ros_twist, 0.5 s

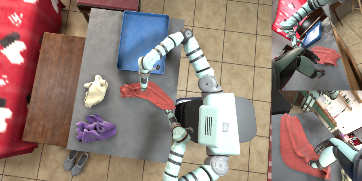R 519 -251 875, 0 -1 -100, 18 98 -1, 31, tips 13 18 104, 17 61 105, 4 61 105. L 370 -51 883, 3 -9 -100, -34 94 -9, 31, tips 13 -18 105, 18 -61 105, 3 -61 105. Base. Camera 578 -80 2034, 0 -12 -99, -100 4 0

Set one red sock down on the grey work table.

right_twist: {linear: {x: -0.031, y: 0.012, z: -0.078}, angular: {x: 0.01, y: 0.00, z: 0.00}}
right_gripper: {position: 0.031}
right_thumb: {thumb_x: 0.000, thumb_y: 0.000, thumb_z: 0.000}
right_index: {index_x: 0.000, index_y: 0.000, index_z: 0.000}
right_middle: {middle_x: 0.000, middle_y: 0.000, middle_z: 0.000}
left_twist: {linear: {x: 0.000, y: 0.000, z: 0.000}, angular: {x: 0.00, y: 0.00, z: 0.00}}
left_gripper: {position: 0.030}
left_thumb: {thumb_x: 0.000, thumb_y: 0.000, thumb_z: 0.000}
left_index: {index_x: 0.000, index_y: 0.000, index_z: 0.000}
left_middle: {middle_x: 0.000, middle_y: 0.000, middle_z: 0.000}
cmd_vel: {linear: {x: 0.000, y: 0.000}, angular: {z: 0.000}}
